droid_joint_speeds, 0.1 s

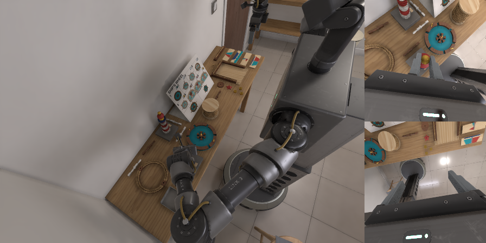R joints 156 53 -126 138 -77 39 168, 338 -347 504, 0 0 -100, 0 -100 0, 110. L joints 92 72 -115 126 -36 -9 -101, 442 309 249, 32 -47 -82, -82 -57 0, 20. Torso joints 887. Base. Camera 166 597 1118, 36 -41 -84, -87 -48 -14

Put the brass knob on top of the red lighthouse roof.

[-0.01, 0.00, 0.00, -0.01, 0.00, 0.00, 0.00, 0.00, 0.02, 0.00, 0.01, 0.02, -0.03, 0.00, 0.03, 0.91, 0.000, 0.000, 0.000, 0.00]
